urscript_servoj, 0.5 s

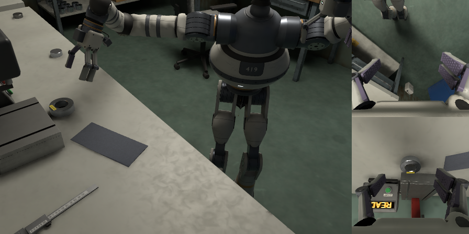R joints 147 97 82 102 -110 -100 38, 339 -592 117, 41 -34 -85, 64 77 0, 104. L joints 157 45 90 107 -42 -111 72, 259 180 234, 0 0 -100, 0 100 0, 120. Torso joints 415. Camera 1208 -150 642, -79 -10 -61, -13 99 1
servoj([2.5726, 1.6888, 1.4278, 1.7855, -1.9189, -1.7482, 0.6558]) # right
rq_move(34) # right
servoj([2.7342, 0.7815, 1.5699, 1.8625, -0.7313, -1.9442, 1.2506]) # left
rq_move(0) # left
set_torso([0.415])

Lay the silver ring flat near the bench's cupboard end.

servoj([2.4945, 1.8233, 1.2923, 1.9161, -2.1551, -1.3810, 0.7437]) # right
servoj([2.7342, 0.7796, 1.5689, 1.8613, -0.7314, -1.9458, 1.2512]) # left
